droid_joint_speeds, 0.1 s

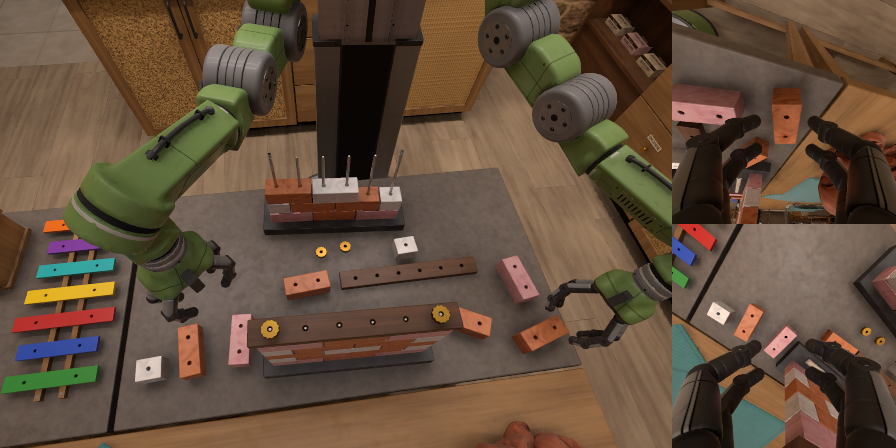R joints 16 11 74 28 60 -148 -90, 560 -332 223, 0 0 -100, -70 71 0, 48, tips 18 -32 147, 18 32 146, -18 33 147, -18 -32 147. L joints 28 29 34 27 64 -114 -150, 608 350 80, 15 -42 -90, 94 34 0, 51, tips 18 34 147, 18 -34 146, -18 -34 147, -18 34 147. Torso joints 728. Base. Camera 752 -137 782, -48 5 -88, 5 100 2

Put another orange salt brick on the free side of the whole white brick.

[0.01, -0.03, 0.04, 0.01, 0.02, -0.01, 0.00, 0.62, 0.000, 0.000, 0.000, 0.000, 0.000, 0.000, 0.000, 0.000, 0.000, 0.000, 0.000, 0.000, 0.00, -0.07, 0.07, 0.03, 0.02, -0.03, 0.03, 0.59, 0.000, 0.000, 0.000, 0.000, 0.000, 0.000, 0.000, 0.000, 0.000, 0.000, 0.000, 0.000, 0.000, 0.000, 0.000, 0.00]
